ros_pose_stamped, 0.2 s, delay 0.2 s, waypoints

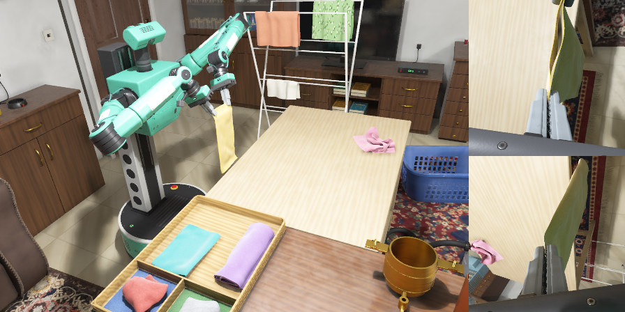R 517 -140 1049, 41 34 -84, -90 -1 -44, 2. L 516 -16 1045, 41 -42 -81, -90 -2 -44, 2. Base. Camera 1308 -1328 1668, -44 74 -51, 88 47 -7
right_pose: {position: {x: 0.5167, y: -0.1404, z: 1.0492}, orientation: {x: -0.711, y: 0.646, z: -0.037, w: 0.276}}
right_gripper: {position: 0.0022}
left_pose: {position: {x: 0.5159, y: -0.0165, z: 1.0446}, orientation: {x: -0.644, y: 0.702, z: -0.305, w: 0.010}}
left_gripper: {position: 0.0022}
base: {forward: 0.0000, left: 0.0000, turn_left: 0.000}

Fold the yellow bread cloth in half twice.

right_pose: {position: {x: 0.5170, y: -0.1407, z: 1.0500}, orientation: {x: -0.711, y: 0.646, z: -0.037, w: 0.276}}
right_gripper: {position: 0.0000}
left_pose: {position: {x: 0.5148, y: -0.0169, z: 1.0441}, orientation: {x: -0.644, y: 0.702, z: -0.304, w: 0.010}}
left_gripper: {position: 0.0005}
base: {forward: -0.0007, left: 0.0000, turn_left: 0.000}
